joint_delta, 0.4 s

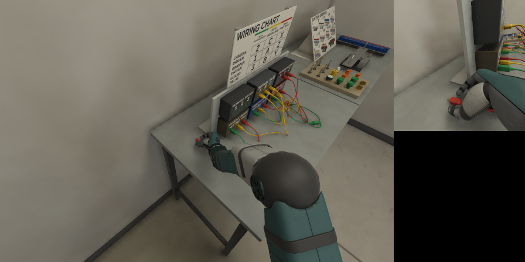R joints -65 50 98 -28 63, 327 654 19, -25 73 -64, 94 33 0, 16, tips 15 25 124, 15 69 126, 6 43 74. Torso joints 598. Base. Head 53 49. Camera -13 235 698, 40 52 -75, 79 -61 0

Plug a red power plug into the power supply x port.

R500503501496500499t500499500i500500500m500500500 B500500500
